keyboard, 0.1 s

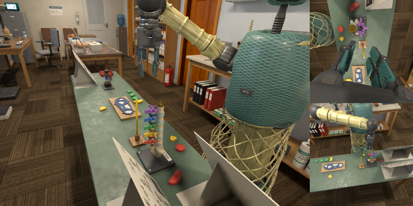R -20 177 644, 0 100 0, -99 0 -14, 37. Base. Camera 1316, 2 44 90, 100 -3 0

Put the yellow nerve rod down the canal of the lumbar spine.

> a7 f3 w6 q9
